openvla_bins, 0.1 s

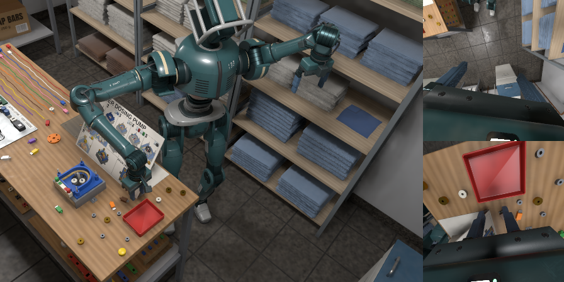R -295 210 1489, -13 68 72, -65 49 -58, 38. L 355 -200 1379, -13 68 72, 91 -21 36, 110. Base. Camera 2206, 12 -68 -72

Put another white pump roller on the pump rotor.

143 129 139 128 128 128 89 128 128 128 128 128 128 255 128 128 128
